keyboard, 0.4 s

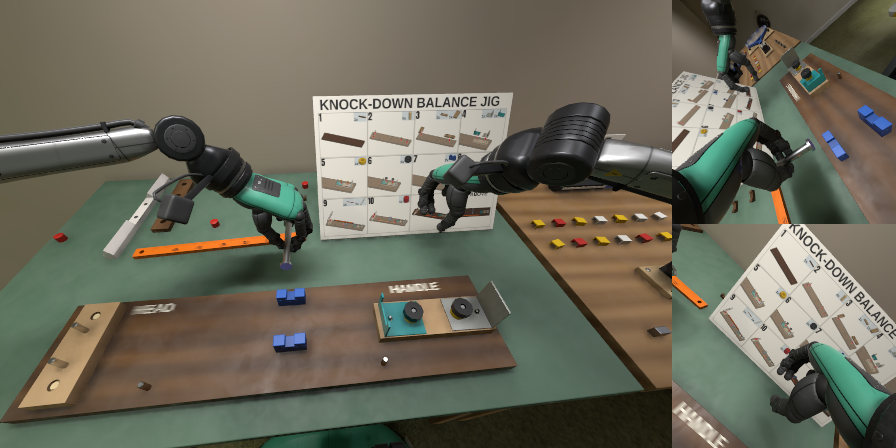R 189 311 323, -1 100 0, -28 0 96, 30, tips 15 24 124, 24 70 125, 7 69 125, -10 40 66, -21 39 59. L -83 335 275, 0 100 1, -100 0 -9, 5, tips 15 -37 123, 23 -57 125, 6 -57 125, -10 -42 56, -22 -41 51. Base. Head -5 38. Camera 432, 1 72 69, 100 -1 0

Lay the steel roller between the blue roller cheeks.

L> d8 f1 s58 q1 x5
